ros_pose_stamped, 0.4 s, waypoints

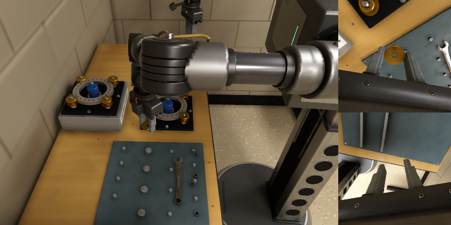R 410 -383 160, 0 0 -100, 50 -87 0, 36. L 531 131 85, 0 0 -100, -75 66 0, 39. Base. Camera 399 752 727, 7 -73 -68, -100 -10 0
right_pose: {position: {x: 0.4099, y: -0.3831, z: 0.1597}, orientation: {x: -0.966, y: -0.257, z: 0.000, w: 0.002}}
right_gripper: {position: 0.0355}
left_pose: {position: {x: 0.5307, y: 0.1311, z: 0.0854}, orientation: {x: -0.411, y: 0.912, z: 0.001, w: 0.003}}
left_gripper: {position: 0.0389}
base: {forward: 0.0000, left: 0.0000, turn_left: 0.000}

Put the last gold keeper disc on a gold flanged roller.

right_pose: {position: {x: 0.4099, y: -0.3830, z: 0.1598}, orientation: {x: -0.966, y: -0.257, z: -0.001, w: 0.002}}
left_pose: {position: {x: 0.5340, y: 0.0720, z: 0.0848}, orientation: {x: -0.411, y: 0.912, z: 0.000, w: 0.002}}
left_gripper: {position: 0.0289}
